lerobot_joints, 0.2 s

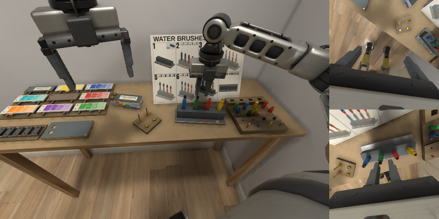R joints 75 65 -67 105 86 -101 67, 424 -322 139, 0 0 -100, -46 -89 0, 22. L joints 109 10 -80 85 107 -104 79, 403 -15 292, 0 0 -100, 0 -100 0, 110. Torso joints 372. Camera 115 -33 448, 65 -29 -71, -41 -91 0
{"right_j1.pos": 74.9, "right_j2.pos": 64.9, "right_j3.pos": -67.0, "right_j4.pos": 105.5, "right_j5.pos": 86.0, "right_j6.pos": -100.7, "right_j7.pos": 66.6, "right_grip.pos": 20, "left_j1.pos": 108.5, "left_j2.pos": 9.7, "left_j3.pos": -79.8, "left_j4.pos": 84.6, "left_j5.pos": 107.5, "left_j6.pos": -104.4, "left_j7.pos": 78.8, "left_grip.pos": 100, "t1.pos": 372.0}

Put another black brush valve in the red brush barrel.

{"right_j1.pos": 73.6, "right_j2.pos": 72.0, "right_j3.pos": -65.8, "right_j4.pos": 107.6, "right_j5.pos": 87.6, "right_j6.pos": -99.8, "right_j7.pos": 61.0, "right_grip.pos": 20, "left_j1.pos": 108.5, "left_j2.pos": 9.7, "left_j3.pos": -79.8, "left_j4.pos": 84.6, "left_j5.pos": 107.5, "left_j6.pos": -104.4, "left_j7.pos": 78.8, "left_grip.pos": 100, "t1.pos": 372.0}
